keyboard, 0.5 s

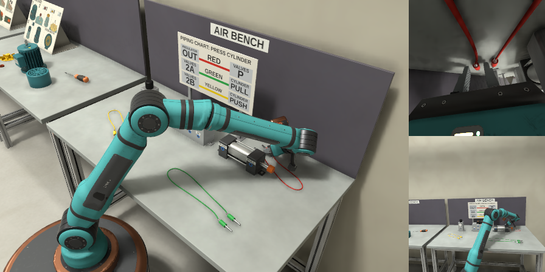R 277 874 1103, -36 67 65, -87 0 -48, 31. Camera 893, 0 59 81, 100 -1 0

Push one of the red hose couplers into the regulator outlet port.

> a1 f2 w2 x31
